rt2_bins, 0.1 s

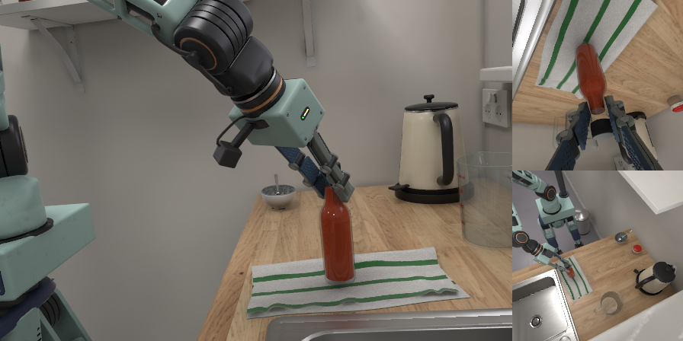R 590 -48 1068, 41 50 -76, -76 65 1, 27. Camera 571 -672 1225, -14 97 -20, 99 12 -11

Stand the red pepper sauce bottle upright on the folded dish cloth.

0 128 128 126 128 128 128 255
